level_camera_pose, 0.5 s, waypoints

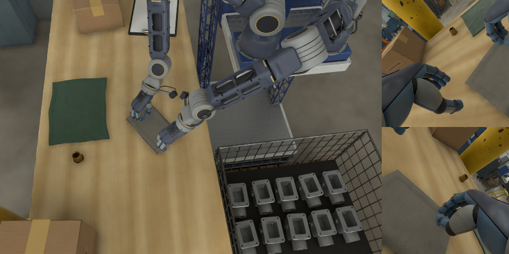R -146 994 602, 6 100 -5, -79 1 -62, 7, tips 14 36 100, 17 52 103, 3 58 104, -10 59 102. L -50 944 477, -3 99 10, 87 -3 50, 42, tips 13 -11 105, 18 -65 105, 3 -66 105, -10 -67 102. Camera 1049, 2 87 49, 100 -3 0
R463748401506600495421501438007t500500500i500500500m500500500r500500500 L488736369497599510587497550042t500500500i500500500m500500500r500500500

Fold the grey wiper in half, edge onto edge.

R452746405512599497436505423033t498481505i500510502m500505501r500504500 L476746376499599512587495550027t499495500i500502500m500504500r500504500
